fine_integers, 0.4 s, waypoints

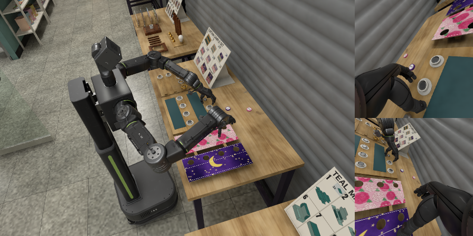R 470 -422 197, 0 0 -100, 82 57 0, 81, tips 13 -10 103, 18 89 104, 3 89 105, -11 90 102, -24 88 86. L 582 -51 35, 2 -1 -100, -80 60 -2, 53, tips 13 -7 104, 20 -72 106, 5 -73 106, -8 -34 56, -18 -32 50. Base. Camera 46 -1091 1065, 21 69 -70, 91 -40 -13
46953,-42237,19669,-14629,-27780,-38,8060,1256,-1031,10331,1773,8901,10427,332,8949,10526,-1054,8991,10218,-2367,8785,8576,58163,-5146,3533,-14033,27977,-291,5347,1275,-657,10435,1987,-7246,10552,519,-7282,10551,-806,-3393,5565,-1788,-3241,5027,0,0,0

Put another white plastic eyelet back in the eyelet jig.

46941,-42141,19722,-14637,-27788,-13,8060,1253,-1026,10332,1776,8898,10428,330,8947,10526,-1056,8989,10218,-2368,8783,8577,55209,12003,4207,-15232,27379,-298,5457,1275,-555,10435,1984,-7263,10552,514,-7330,10558,-882,-3398,5530,-1773,-3235,5028,0,-1,0
